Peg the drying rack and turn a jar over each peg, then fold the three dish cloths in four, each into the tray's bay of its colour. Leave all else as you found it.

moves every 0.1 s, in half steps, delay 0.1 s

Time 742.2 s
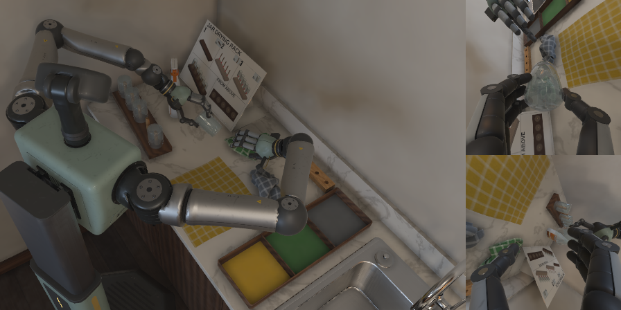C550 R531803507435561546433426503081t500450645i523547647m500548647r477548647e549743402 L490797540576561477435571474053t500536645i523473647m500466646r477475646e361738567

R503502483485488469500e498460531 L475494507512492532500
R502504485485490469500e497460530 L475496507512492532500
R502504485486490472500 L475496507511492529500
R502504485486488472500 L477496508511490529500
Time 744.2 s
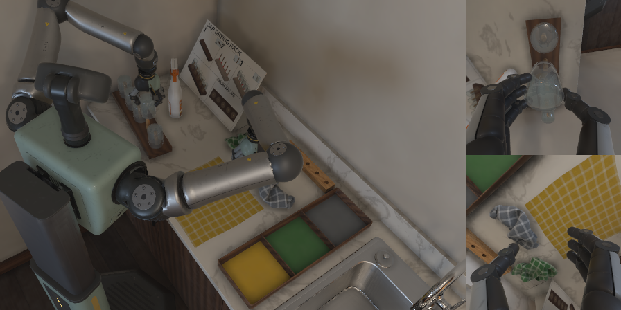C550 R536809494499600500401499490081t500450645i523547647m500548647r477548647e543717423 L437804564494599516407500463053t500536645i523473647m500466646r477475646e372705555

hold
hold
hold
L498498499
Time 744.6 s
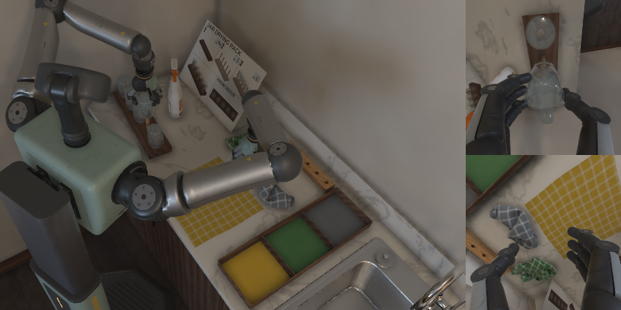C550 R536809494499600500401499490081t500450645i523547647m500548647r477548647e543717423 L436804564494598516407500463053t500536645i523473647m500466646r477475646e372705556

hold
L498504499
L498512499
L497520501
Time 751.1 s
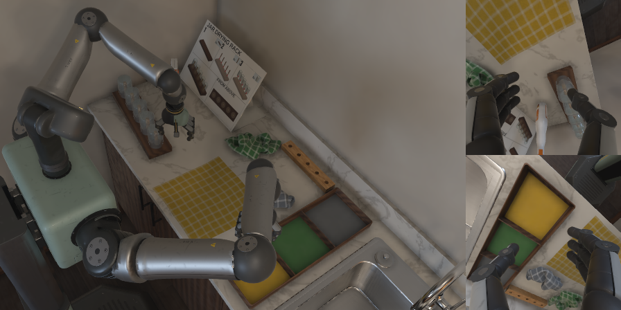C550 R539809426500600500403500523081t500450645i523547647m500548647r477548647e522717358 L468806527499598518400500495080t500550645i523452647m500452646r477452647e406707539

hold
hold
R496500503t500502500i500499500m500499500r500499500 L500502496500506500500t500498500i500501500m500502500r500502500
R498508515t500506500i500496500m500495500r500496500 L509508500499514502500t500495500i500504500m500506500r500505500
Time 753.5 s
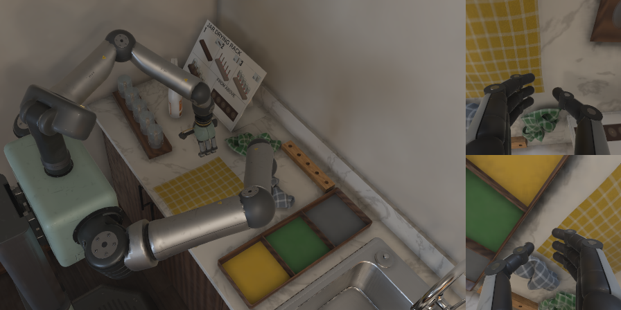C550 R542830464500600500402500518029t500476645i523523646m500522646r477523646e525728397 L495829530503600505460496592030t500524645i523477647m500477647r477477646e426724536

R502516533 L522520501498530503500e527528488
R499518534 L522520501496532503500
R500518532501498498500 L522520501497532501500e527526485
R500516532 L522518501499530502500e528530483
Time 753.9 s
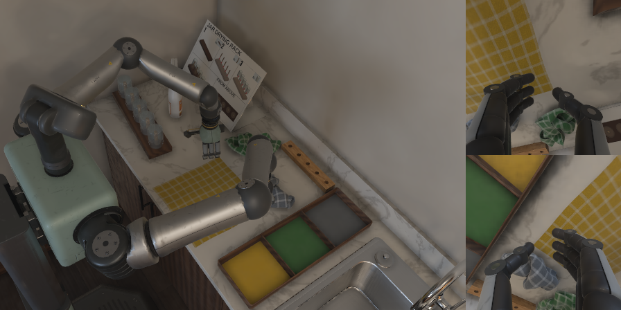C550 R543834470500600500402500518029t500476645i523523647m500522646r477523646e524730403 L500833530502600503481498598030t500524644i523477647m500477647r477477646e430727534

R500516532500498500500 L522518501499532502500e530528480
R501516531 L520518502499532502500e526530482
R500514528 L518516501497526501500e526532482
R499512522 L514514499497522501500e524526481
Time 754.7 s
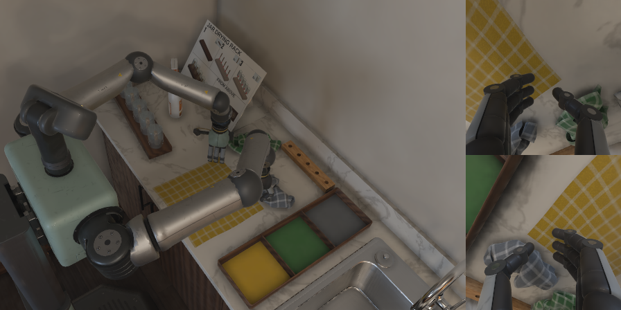C550 R543840481500600500401500516029t500476645i523523647m500522646r477523646e519737416 L508840531500600500516500599030t500524644i523477647m500477647r477477646e438736528

R498498499
hold
hold
R499506497 L497504501
R499514497501500503500 L498514503498500499500
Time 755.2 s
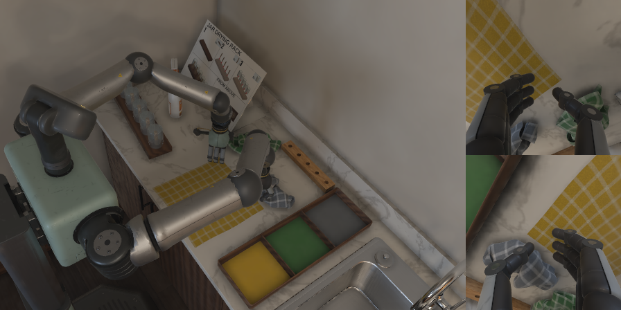C550 R544841481500600500401500516029t500476645i523523647m500522646r477523646e519737416 L508841531500600500516500599030t500524644i523477647m500477647r477477646e438737528

R500524500 L499524506497500501500
R502530501500500504500 L498530508495500502500
R502530501500500504500 L499530506e510540494
R500526500503500504500 L499526506497500501500e509540496
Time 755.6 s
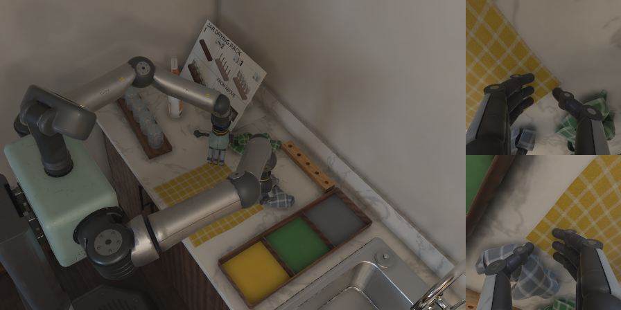C550 R544846481497600500401497516029t500476645i523523647m500522646r477523646e519741418 L508846533499600497516503599030t500524644i523477647m500477647r477477646e439740528

R499520497e494514510 L496522503498500499500
R499516497e493512512 L497516498
R498510499500500500500 L497510498
R497510498 L497510498
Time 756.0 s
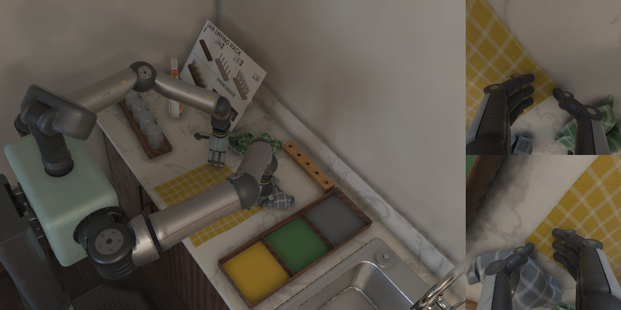C550 R544851481496600501401496516029t500476645i523523647m500522646r477523646e518744419 L508851533500600496516504599030t500524644i523477647m500477647r477477646e440746528

L498502499500500500500
hold
Lt500501501
hold
Lt500501501
hold
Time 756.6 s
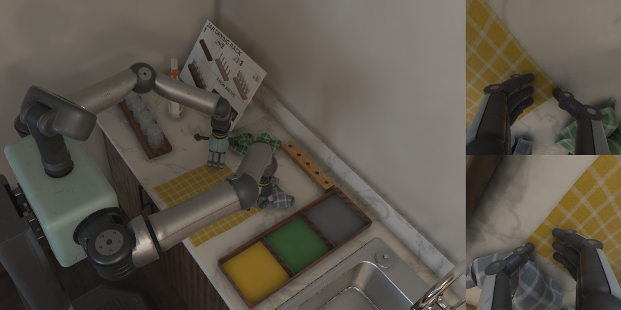C550 R545852482496600501401496516029t500476645i523523647m500522646r477523646e518745419 L508851534500600496516504599030t500524645i523477647m500477647r477477646e440746528

R499498497
R498498495
Lt500502501
hold
hold
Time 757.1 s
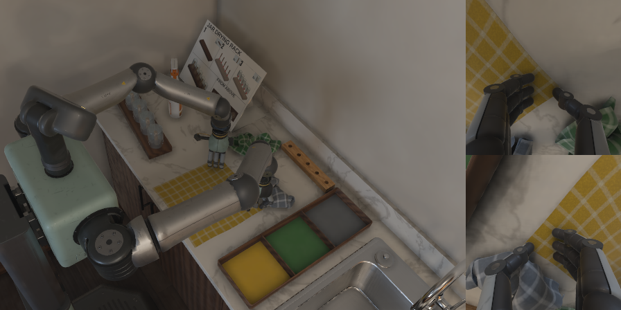C550 R545852481496600501401496516029t500476645i523523647m500522646r477523646e519745419 L508851534500600496516504599030t500524645i523477647m500477647r477477646e440746528

Rt500504500i500497500m500497500r500497500 Lt500497500i500503500m500503500r500503500
Rt500505500i500495500m500495500r500496500 Lt500495500i500505500m500505500r500505500
R498500499t500505500r500496500 Lt500495500
Rt500505500i500495500m500495500r500496500 Lt500495500i500505500m500505500r500505500
Rt500505500i500495500m500495500r500496500 Lt500495500i500505500m500505500r500505500
Rt500505500i500495500m500495500r500496500 Lt500495500i500505500m500505500r500505500
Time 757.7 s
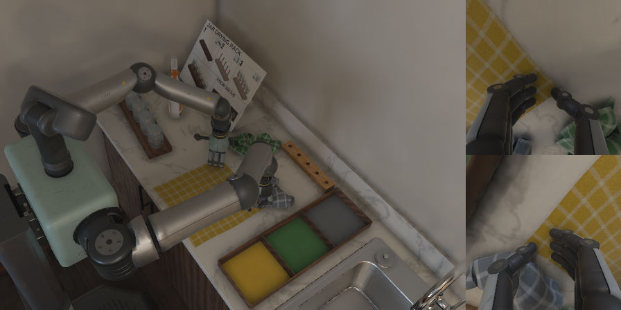C550 R545852481496600501401496516019t500481645i523518647m500518646r477519646e519745419 L508851534500600497516503599022t500521645i523482647m500482647r477482646e440746528

Rt500505500i500495500m500495500r500496500 Lt500495500i500505500m500505500r500505500
Rt500505500i500495500m500495500r500496500 Lt500495500i500505500m500505500r500505500
Rt500505500i500495500m500495500r500496500 Lt500495500i500505500m500505500r500505500
Rt500505500i500495500m500495500r500496500 Lt500495500i500505500m500505500r500505500
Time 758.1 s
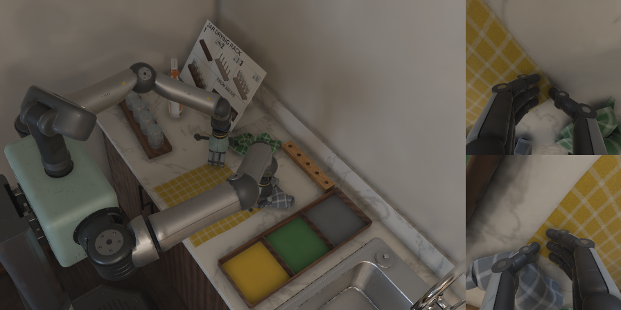C550 R545852481496600501401496516008t500486645i523513647m500512647r477515646e519745419 L508851534500600497516503599012t500517645i523487647m500487647r477487647e440746528

Rt500505500i500495500m500495500r500496500 Lt500495500i500505500m500505500r500505500
Rt500505500i500495500m500495500r500495500 Lt500495500i500505500m500505500r500505500
Rt500505500i500495500m500495500r500495500 Lt500494500i500506500m500505500r500505500
Rt500505500i500495500m500494500r500495500 L497502498t500494500i500506500m500505500r500505500
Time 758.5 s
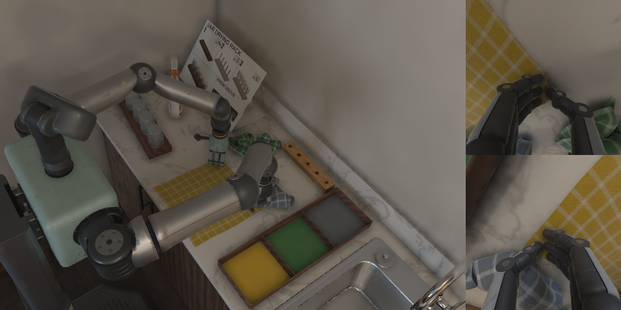C550 R545852481496600501401496516000t500491645i523507647m500507647r477510646e519745419 L508851534500600496516504599002t500512645i523493647m500493647r477492647e440746528

Rt500506499i500495500m500493499r500495500 Lt500494500i500506500m500506500r500505500
Rt500506499i500496500r500495500 Lt500494499r500505499
Rr500495500 Lt500493497i500504498m500505498
Rt500506497i500498499r500499499 Lt500485493i500508496m500509496r500507497
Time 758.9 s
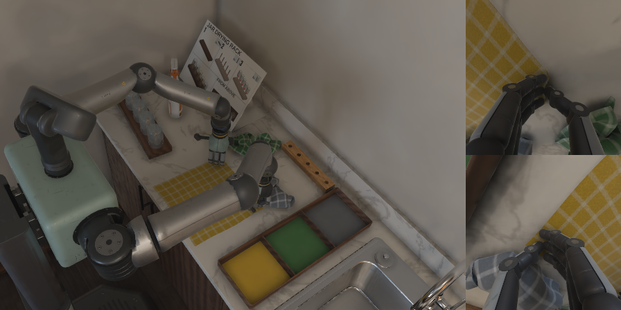C550 R545852481496600501401496516000t500493646i523502647m500506649r477504647e519745419 L508851534500600496516504599000t500509646i523498648m500496648r477497647e440746528

Rt500514493i500494497m500488495r500495497 Lt500479488i500511494m500513493r500510495
Rt500521488i500490495m500484493r500492496 Lt500478487i500510495m500515493r500510495
Rt500523487i500490495m500482492r500491496 Lt500479488
Lt500481489
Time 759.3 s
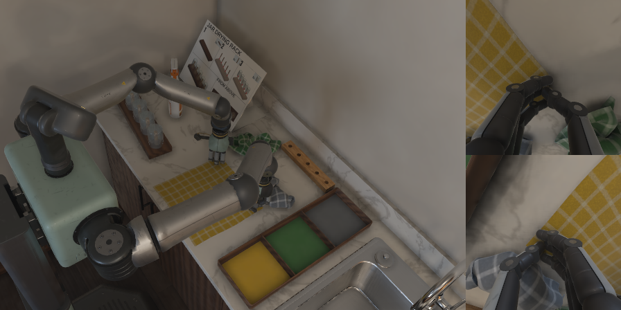C550 R545852481496600501401496516000t500495645i523496645m500507649r477499644e518745419 L508851534500600496516504599000t500504644i523507642m500493648r477506643e440746528

Li500501500r500502499
Rm500480491r500499499
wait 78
R498498499m500481492 L497500496m500517493
R498494499499500497500t500512492i500506502m500486493r500506502 L497496496503500499500t500488493i500494502m500512495r500496501
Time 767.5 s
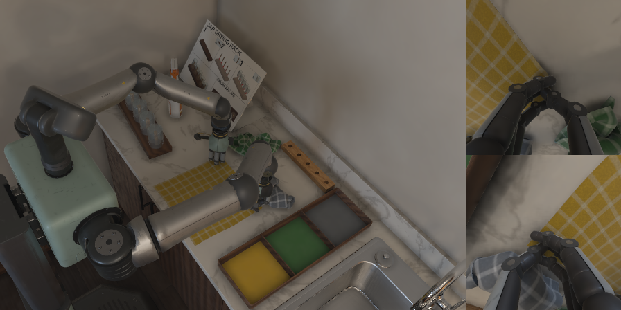C550 R545852481496600501401496516000t500499644i523490641m500509650r477493641e518745419 L508851534500600496516504599000t500503644i523510642m500492648r477508642e440746528

R497490496498500495500t500492499i500516504m500502497r500520505 L497490496504500500500t500507499i500478505m500495499r500480504
R497486498498500495500t500474501i500536505m500514497r500533505 L495486497505500498500t500519501i500465505m500483499r500466505
R495484497500500496500i500531504m500519498r500527503 L494484494t500525501i500471503m500476499r500472503
R491486500t500476501m500519499 L495484493503500499500t500524502m500482499
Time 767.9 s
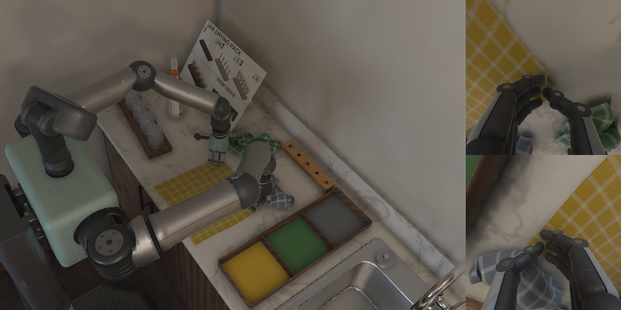C550 R545850481499600500401499515010t500488644i523511646m500515647r477514646e518743419 L508849533500600499516501599010t500512644i523487646m500484648r477486646e439745528

R491490500t500485500i500514500r500512500 L496488491i500487500m500490499r500488500
R491494500499500497500i500508500r500507500 L497492489t500509500
R494494499m500502500 L497494494
R494496499 L497494496r500497500
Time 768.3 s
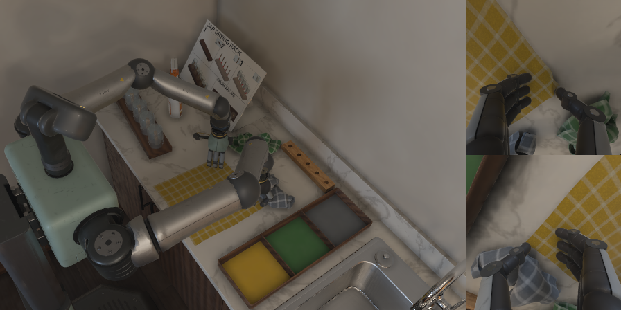C550 R543848481501600500401501515043t500469645i523529647m500530646r477529646e519741418 L507847532500600500516500599043t500531645i523471647m500470647r477471647e439743528

hold
R497498498
R497498498
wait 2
R497502501 L496502495
R496506503 L495506493
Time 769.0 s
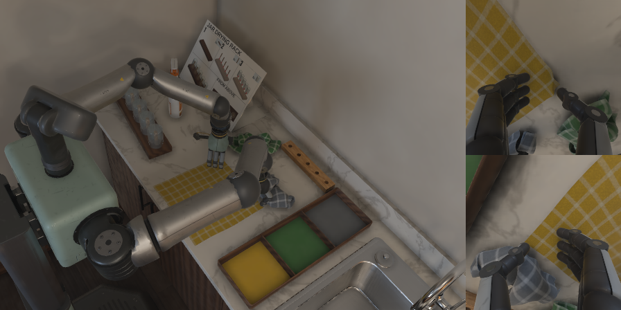C550 R543848482501600500401501516045t500468645i523530647m500531647r477530646e519741418 L507847532500600500516500599045t500532645i523470647m500470647r477470647e439743528

R494512503 L494512490
R494514506 L494514490
R495514504 L494514490
R496512503 L495512493
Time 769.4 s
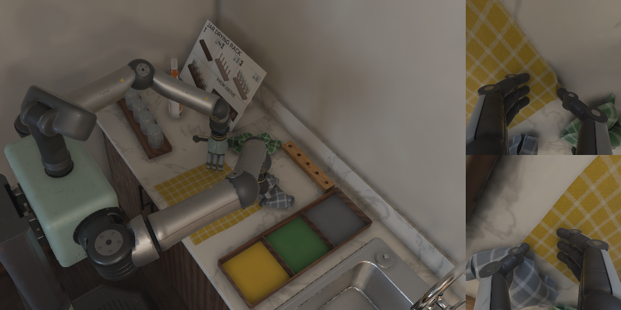C550 R542851483500600500401500516045t500468645i523530647m500531647r477530646e518744420 L507850530500600500516500599045t500532645i523470647m500470647r477470647e439744529

R497508501 L497508496
R498506499 L498506499
hold
hold
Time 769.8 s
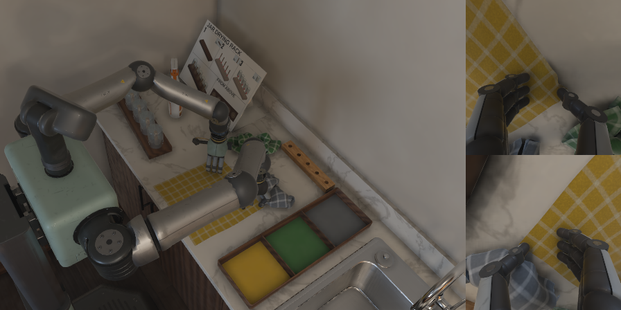C550 R542852483501600500401500515045t500468645i523530646m500530646r477530646e517745421 L507851529500600500516500599045t500532645i523470647m500470647r477470646e439745528

Ri500501500
hold
Rt500501500i500499500m500499500r500499500 Lt500499500i500502500m500502500r500501500
Rt500505500i500495500m500495500r500495500 Lt500495500i500505500m500505500r500505500
Rt500508500i500491500m500492500r500492500 Lt500492500i500509500m500509500r500508500
Rt500511500i500489500m500489500r500489500 Lt500489500i500511500m500511500r500511500
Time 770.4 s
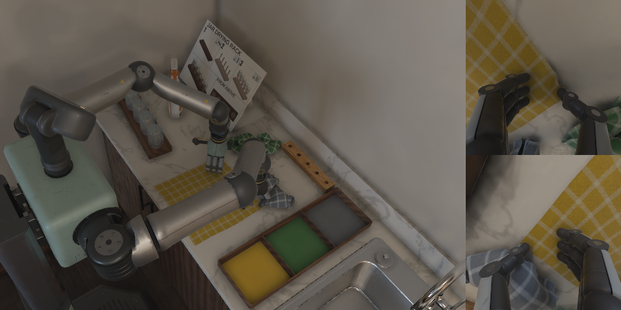C550 R542853483500600500401500515043t500469645i523529646m500530646r477529646e517745421 L507852529500600500516500599043t500531645i523471647m500471647r477470646e439745528

Rt500503500i500499500m500499500r500499500 Lt500498500i500501500m500502500r500501500
Rt500506498i500496499m500496499r500497499 Lt500491498i500505499m500505499r500505499
R500502496500500500500t500512496i500492498m500494498r500494498 Lt500486495i500509497m500509497r500508497
Rt500516495i500489498m500491498r500491498 Lt500484494i500510497m500511497r500510497
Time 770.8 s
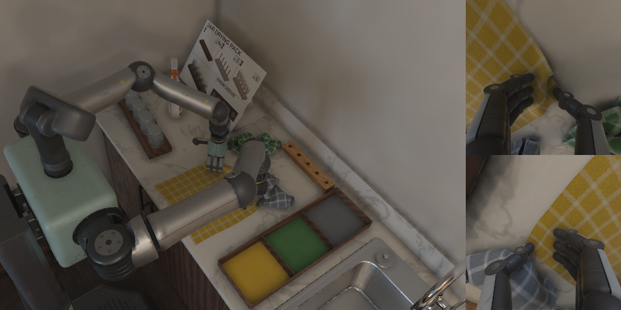C550 R542853484500600500401500516030t500476644i523525646m500524646r477523646e517745421 L507852529500600500516500599030t500524645i523477647m500476647r477476646e439746528

Rt500513496 Lt500488496i500509498r500508498
Rt500509497i500492498m500494499r500495499 Lt500492498i500505499m500506499r500505500
Rt500506498i500493499m500495499r500495499 Li500504500m500505500r500504500
Rt500491505i500502502m500502502r500502502 Li500504500
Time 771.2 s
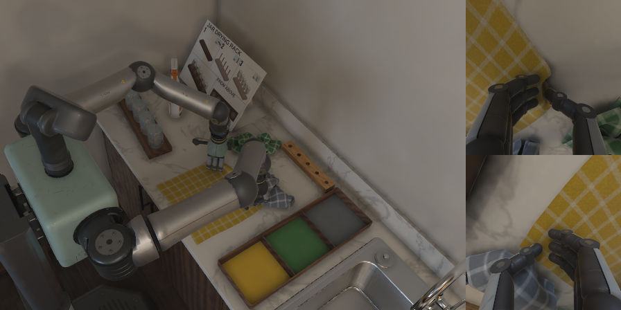C550 R542853483500600500401500516007t500490640i523516645m500515644r477515644e518745421 L507852529500600500516500599006t500509640i523486644m500486644r477486644e439746528

Rt500493504i500504502 Lt500499501r500502500
Rt500490505i500504502m500503502 Lt500502502i500501501m500501501r500500501
R497500498i500503501m500502501r500503501 Lt500504503i500499501m500500501
R498498499i500503501m500502501r500503501 Lt500505503m500499501r500498501
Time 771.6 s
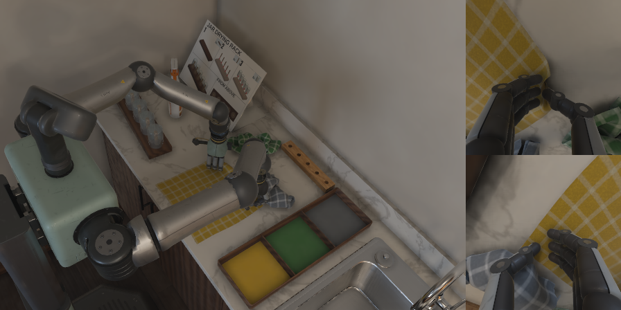C550 R542853483500600500401500516013t500485643i523515646m500516646r477515646e518745421 L507852529500600500516500599001t500507640i523490644m500489645r477488644e439746528

Rt500496501i500503501 Lt500505503i500498501r500499501
Ri500502501r500501501 Lt500504502
Rt500497501i500501501 Lr500499501
Rt500497501 Lt500503501i500499501m500499501
Rt500497501 Lt500501501i500500501r500500501
R498496499t500497501 Lt500498499i500502500m500501500r500501500
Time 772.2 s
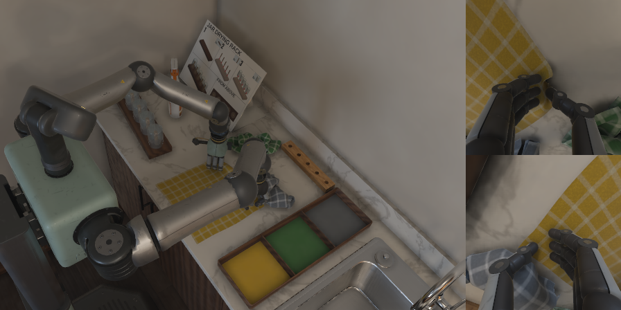C550 R542852483500600500401500515017t500482645i523517647m500517647r477517647e518745421 L507852529500600500516500599007t500513643i523488646m500488646r477487646e439745528

R498492499501500503500 L498502499t500497499m500502500r500502500
R498486499502500505500t500499500 Lt500496499
R500484500502500505500t500501500i500499500 L497502501
R499488502500500504500 Li500501500m500501500r500501500
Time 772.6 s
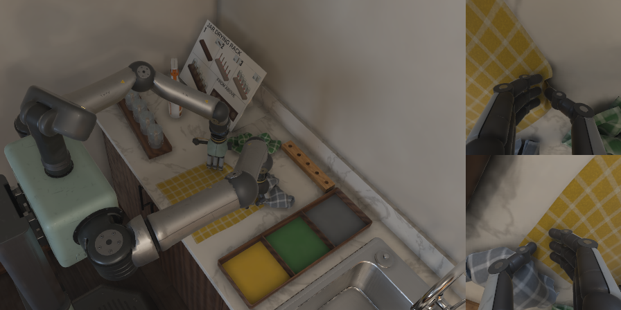C550 R542851484498600501401498516020t500480645i523518647m500517647r477517647e518744420 L507852529500600500516500599003t500510643i523490646m500490646r477489646e439746528

R497492501 L499502502i500502500m500502500r500501500
Lt500499500
L497502501r500501500
R499498497 Lt500498500i500501500r500501500
hold
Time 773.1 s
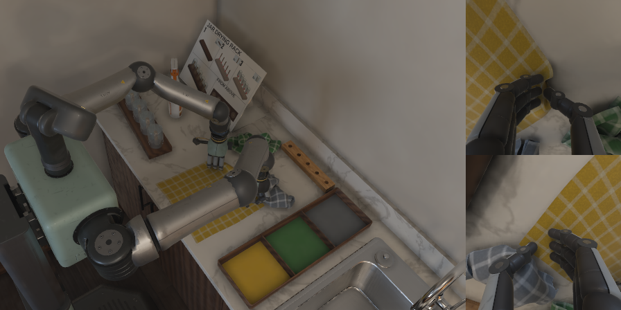C550 R542849484496600501401496515019t500481645i523517647m500517647r477517647e517744421 L507852530500600500516500599001t500509643i523491646m500490646r477490645e439746528

Rt500499500i500502500m500501500r500501500 Li500501500m500502500r500501500
Rt500495500i500505500m500505500r500505500 Lr500501500
Rt500492500i500509500m500508500r500508500 Li500502500
Rt500489500i500511500m500510500r500511500 Lt500498499r500501500
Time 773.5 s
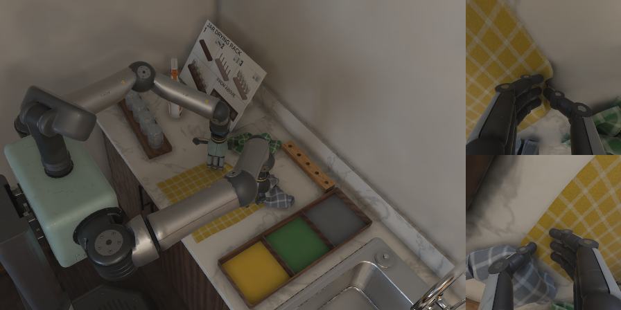C550 R542849484496600501401496516023t500479645i523519647m500520647r477519647e517744421 L507852530500600500516500599000t500508643i523492646m500490646r477491645e439746528

Rt500488500i500512500m500511500r500512500 Lm500503499r500501500
Rt500488500i500511500m500512500r500512500
Lr500501500
Rm500505500
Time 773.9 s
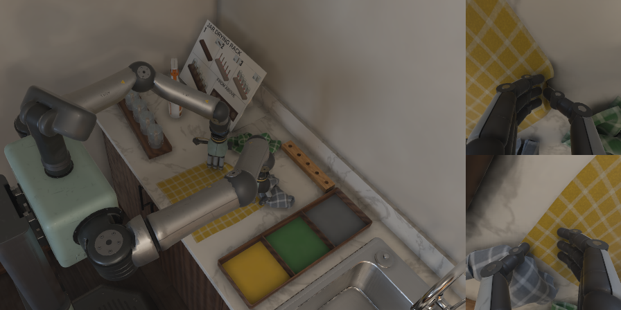C550 R542849484496600501401496516050t500466645i523533647m500534647r477534647e517744421 L507852530500600500516500599000t500508643i523493646m500490646r477492645e439746528

hold
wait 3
R497500501
R495504504
R496508507
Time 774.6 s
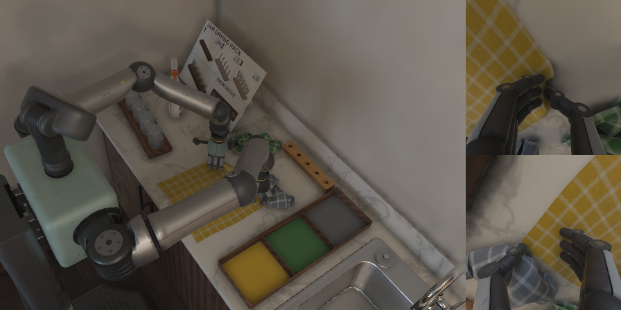C550 R542850484496600501401496516054t500463645i523535647m500535647r477536647e517744421 L507852530500600500516500599000t500508643i523493646m500490646r477492645e439746528

R496510507
R496510507
R496508503
R498506499
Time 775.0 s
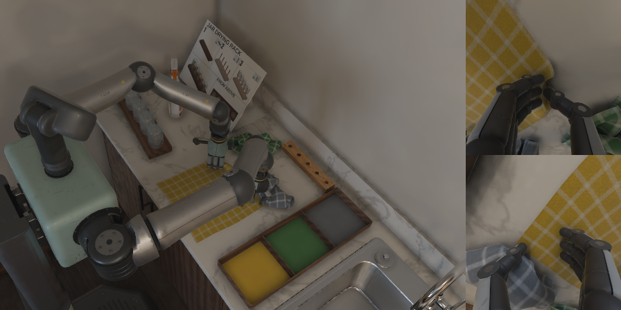C550 R542852486496600500401496515054t500463645i523535647m500535647r477536647e516746423 L507852530500600500516500599000t500508643i523493646m500490646r477492645e439746528

R498506499
Rt500499500
hold
R497504498501500503500
Rt500498500
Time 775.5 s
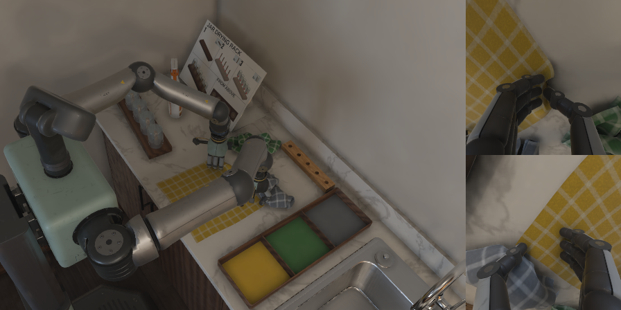C550 R542852486497600500401497516054t500464645i523535647m500535647r477536647e516746424 L507852530500600500516500599000t500508643i523493646m500491646r477492645e439746528

Rt500501500i500498500m500498500r500498500
Rt500505500i500494500m500495500r500494500
Rt500509500i500491500m500491500r500491500
Rt500512500i500489500m500489500r500489500
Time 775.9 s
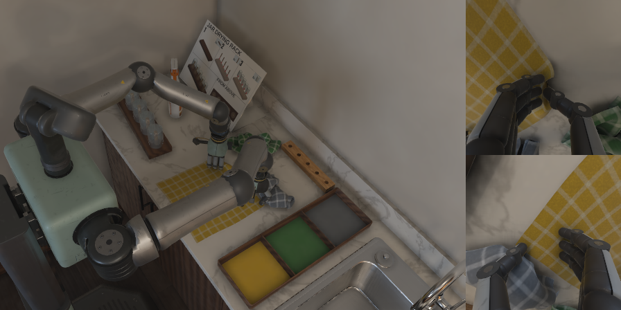C550 R542852486497600501401496516051t500464645i523532647m500533647r477533647e516746424 L507852530500600500516500599000t500508643i523493646m500490646r477492645e439746528

Rt500512500i500494500m500489500r500493500
Rt500505500i500494500m500495500r500494500
Rt500505500m500496500r500495500
Rt500501499i500498499r500498499
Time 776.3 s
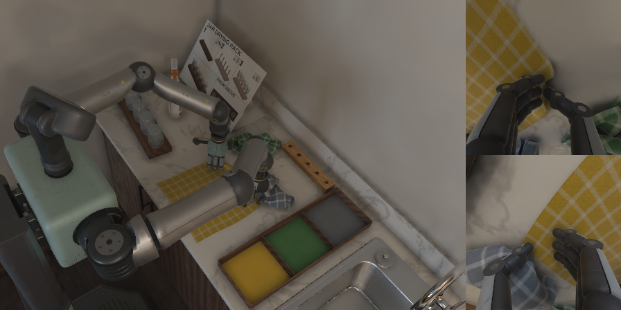C550 R542852486496600501401496516031t500474645i523523647m500522647r477524647e516746424 L507852530500600500516500599000t500508643i523493646m500490646r477492645e439746528

Rt500505499i500497499m500497499r500497499
Rt500502501i500499500m500499500r500499500
Rt500501500i500499500m500499500r500499500
Rt500503499i500498499m500497499r500497499
Rt500501500i500499500m500501500r500499500
Rt500502500i500499500m500499500r500499500
Rt500504500i500498500m500498500r500498500
Rt500505499
Rt500498501i500501500m500501500r500501500
